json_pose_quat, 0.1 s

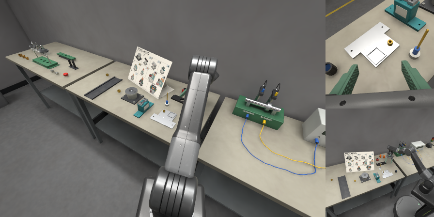R 677 -22 120, -33 67 -67, 90 43 -1, 76. Base. Camera -84 11 736, 72 11 -68, 14 -99 0
{"arm": {"position": [0.677, -0.022, 0.120], "rotation": [0.347, -0.487, -0.772, -0.216], "gripper": 0.076}, "base": [0.000, 0.000, 0.000]}

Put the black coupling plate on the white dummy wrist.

{"arm": {"position": [0.697, -0.030, 0.110], "rotation": [0.333, -0.550, -0.723, -0.253]}}
